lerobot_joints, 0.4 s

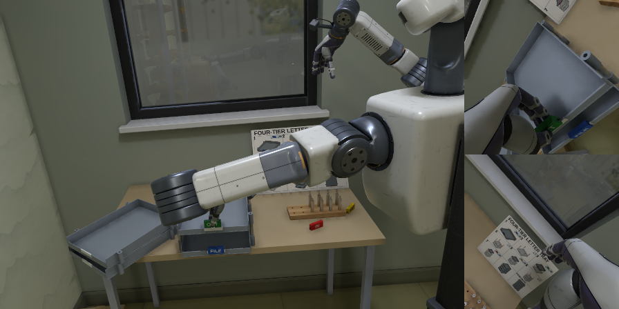R joints 95 12 -50 81 51 -112 50, 608 -47 553, 0 0 -100, 100 0 0, 96, tips 15 -12 123, 21 106 124, 4 106 125, -13 107 122, -28 104 102. L joints 10 83 -36 114 37 -40 30, 475 432 137, 9 26 -96, -96 28 -1, 7, tips 15 -33 124, 24 -55 125, 6 -56 125, -10 -43 56, -22 -42 51. Torso joints 755. Base. Camera -529 611 761, 90 -24 -36, -28 -96 -8
{"right_j1.pos": 95.2, "right_j2.pos": 12.3, "right_j3.pos": -50.3, "right_j4.pos": 80.9, "right_j5.pos": 51.4, "right_j6.pos": -111.7, "right_j7.pos": 49.7, "right_grip.pos": 100, "right_thumb_x.pos": 15.0, "right_thumb_y.pos": -12.0, "right_thumb_z.pos": 123.1, "right_index_x.pos": 21.1, "right_index_y.pos": 105.6, "right_index_z.pos": 124.2, "right_middle_x.pos": 4.0, "right_middle_y.pos": 106.2, "right_middle_z.pos": 125.3, "right_ring_x.pos": -12.5, "right_ring_y.pos": 106.7, "right_ring_z.pos": 121.6, "right_little_x.pos": -28.1, "right_little_y.pos": 104.4, "right_little_z.pos": 102.2, "left_j1.pos": 9.7, "left_j2.pos": 82.6, "left_j3.pos": -35.7, "left_j4.pos": 114.4, "left_j5.pos": 37.4, "left_j6.pos": -40.0, "left_j7.pos": 30.0, "left_grip.pos": 8, "left_thumb_x.pos": 15.0, "left_thumb_y.pos": -33.3, "left_thumb_z.pos": 123.8, "left_index_x.pos": 23.9, "left_index_y.pos": -55.0, "left_index_z.pos": 125.4, "left_middle_x.pos": 5.5, "left_middle_y.pos": -56.2, "left_middle_z.pos": 124.7, "left_ring_x.pos": -10.5, "left_ring_y.pos": -43.0, "left_ring_z.pos": 55.7, "left_little_x.pos": -22.0, "left_little_y.pos": -41.9, "left_little_z.pos": 50.6, "t1.pos": 754.6, "forward.pos": 0.0, "left.pos": 0.0, "turn_left.pos": 0.0}

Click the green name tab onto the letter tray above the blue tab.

{"right_j1.pos": 95.2, "right_j2.pos": 12.2, "right_j3.pos": -50.3, "right_j4.pos": 80.9, "right_j5.pos": 51.4, "right_j6.pos": -111.7, "right_j7.pos": 49.7, "right_grip.pos": 100, "right_thumb_x.pos": 14.9, "right_thumb_y.pos": -11.9, "right_thumb_z.pos": 123.1, "right_index_x.pos": 21.1, "right_index_y.pos": 105.6, "right_index_z.pos": 124.2, "right_middle_x.pos": 3.9, "right_middle_y.pos": 106.2, "right_middle_z.pos": 125.3, "right_ring_x.pos": -12.6, "right_ring_y.pos": 106.7, "right_ring_z.pos": 121.6, "right_little_x.pos": -28.2, "right_little_y.pos": 104.3, "right_little_z.pos": 102.2, "left_j1.pos": 7.9, "left_j2.pos": 81.9, "left_j3.pos": -35.3, "left_j4.pos": 114.8, "left_j5.pos": 31.4, "left_j6.pos": -39.7, "left_j7.pos": 36.2, "left_grip.pos": 0, "left_thumb_x.pos": 16.2, "left_thumb_y.pos": -46.6, "left_thumb_z.pos": 119.3, "left_index_x.pos": 22.2, "left_index_y.pos": -47.9, "left_index_z.pos": 122.6, "left_middle_x.pos": 5.3, "left_middle_y.pos": -50.4, "left_middle_z.pos": 121.9, "left_ring_x.pos": -10.2, "left_ring_y.pos": -42.5, "left_ring_z.pos": 56.0, "left_little_x.pos": -21.6, "left_little_y.pos": -41.8, "left_little_z.pos": 50.6, "t1.pos": 754.6, "forward.pos": 0.0, "left.pos": 0.0, "turn_left.pos": 0.0}
